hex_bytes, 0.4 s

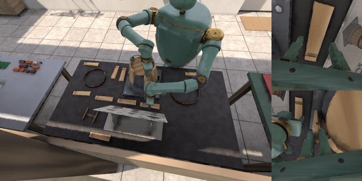R 30 692 554, 2 100 -10, -22 10 97, 11. L 53 890 434, 0 100 0, -16 0 -99, 56. Base. Camera 943, -5 85 53, 100 6 0

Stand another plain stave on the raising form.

7FD88E84F7E77EF823FFF7F37F38F580280281B7E2800800800
